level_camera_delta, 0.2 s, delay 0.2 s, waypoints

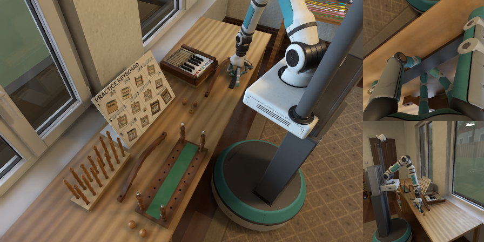R 341 1003 1196, 0 100 0, -92 0 38, 29, tips 0 -23 146, 111 -36 131, 12 18 145, -12 18 146, -111 -36 130. Base. Camera 1017, 0 77 63, 100 0 0

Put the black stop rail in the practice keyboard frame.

R500499500499501499481t500526483i490504509m493482490r507479488l513504510 B500500500
